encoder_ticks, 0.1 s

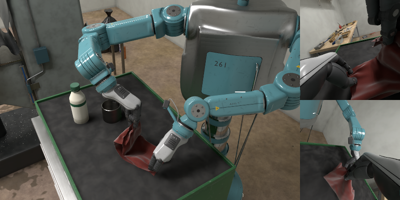R joints 70 69 -58 97 114 -71 -51, 458 -297 116, 3 9 -100, 28 96 10, 0, tips 15 43 126, 17 57 127, 6 45 63. L joints 81 -12 -92 61 48 -51 78, 518 -212 16, -8 -34 -94, -97 25 -1, 6, tips 15 -32 124, 16 -63 125, 7 -43 73. Torso joints 361. Camera 1059 -100 687, -78 -18 -61, -23 97 0
2840,2830,1390,3157,3349,1241,1467,0,15,43,126,17,57,127,6,45,63,2967,1913,997,2740,2596,1464,2934,6,15,-32,124,16,-63,125,7,-43,73,361

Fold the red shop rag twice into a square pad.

2835,2827,1392,3153,3356,1246,1461,0,16,60,120,19,39,121,6,45,64,2965,1912,996,2738,2595,1465,2934,7,15,-31,124,16,-64,125,7,-43,73,361
